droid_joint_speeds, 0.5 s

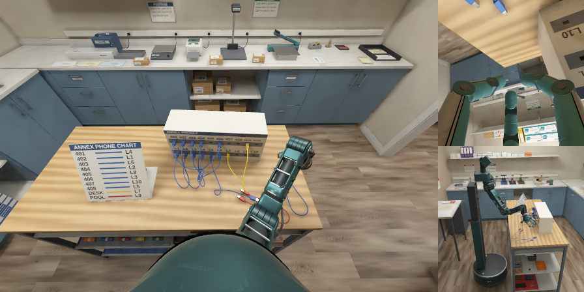R joints 34 32 88 -16 -93 -64, 587 -323 189, 73 -10 -67, 57 62 54, 23, tips 0 -18 152, 22 13 152, -14 8 152. Torso joints 816. Base. Head 0 50. Camera 107 0 807, 64 0 -77, 0 -100 0

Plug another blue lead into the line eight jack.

[0.00, 0.00, 0.00, 0.00, 0.00, 0.00, 0.84, 0.000, 0.000, 0.000, 0.000, 0.000, 0.000, 0.000, 0.000, 0.000, -0.090, 0.000, 0.000, 0.000, 0.00, 0.00]
